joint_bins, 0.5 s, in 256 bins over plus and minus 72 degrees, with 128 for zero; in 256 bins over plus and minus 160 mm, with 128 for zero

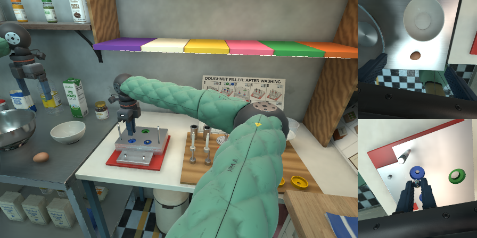R joints 91 16 -91 90 91 -89 -22, 782 122 106, -1 0 -100, 99 10 -1, 15. L joints 95 71 -77 111 -82 106 -139, 674 459 271, 0 0 -100, 0 -100 0, 110. Torso joints 630. Base. Camera 202 -290 551, 83 28 -49, 32 -95 1

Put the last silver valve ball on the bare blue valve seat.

126 127 126 127 125 130 128 22 128 128 128 128 128 128 128 255 129 128 128 128
